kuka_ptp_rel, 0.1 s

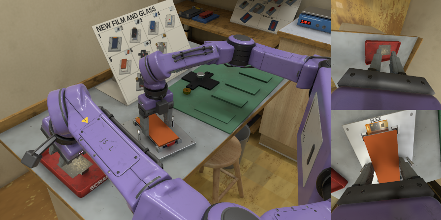R joints 92 22 96 81 -48 -120 -41, 547 -59 41, 0 0 -100, -64 -77 0, 70. L joints 118 43 71 77 -53 -78 -60, 672 237 158, 46 -20 -86, 79 -34 50, 26. Torso joints 680. Base. Camera 287 637 654, 25 -76 -59, -95 -31 0

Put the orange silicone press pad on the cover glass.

R: PTP_REL {A1 -0.01, A2 -0.04, A3 -0.02, A4 -0.15, A5 -0.04, A6 0.03, A7 -0.13}
R: GRIP(66.5)
L: PTP_REL {A1 -0.02, A2 -0.02, A3 0.00, A4 -0.05, A5 0.01, A6 0.00, A7 -0.02}
